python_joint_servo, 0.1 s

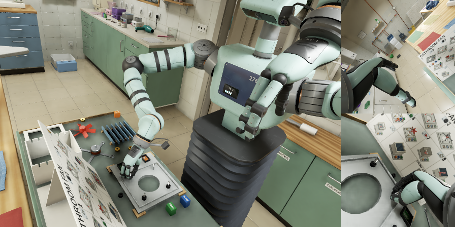R joints 66 48 -89 108 47 -71 106, 462 -110 894, 0 0 -100, 98 18 0, 7, tips 13 29 104, 18 49 105, 3 49 105. L joints 106 74 -62 90 124 -110 76, 511 267 1368, 0 0 -100, -100 0 0, 81, tips 13 10 103, 18 -89 104, 3 -90 105. Torso joints 336. Base. Camera 797 367 1512, -62 -60 -51, -75 65 14
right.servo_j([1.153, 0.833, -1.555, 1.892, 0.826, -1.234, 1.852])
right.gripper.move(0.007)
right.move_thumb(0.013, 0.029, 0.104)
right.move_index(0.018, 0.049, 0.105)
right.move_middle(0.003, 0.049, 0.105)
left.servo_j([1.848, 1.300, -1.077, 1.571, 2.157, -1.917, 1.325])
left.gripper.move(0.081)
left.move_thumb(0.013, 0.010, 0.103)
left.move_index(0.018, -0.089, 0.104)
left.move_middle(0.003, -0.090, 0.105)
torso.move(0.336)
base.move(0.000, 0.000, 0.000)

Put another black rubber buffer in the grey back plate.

right.servo_j([1.142, 0.824, -1.556, 1.880, 0.811, -1.227, 1.853])
right.gripper.move(0.000)
right.move_thumb(0.012, 0.040, 0.101)
right.move_index(0.017, 0.043, 0.103)
right.move_middle(0.004, 0.044, 0.103)
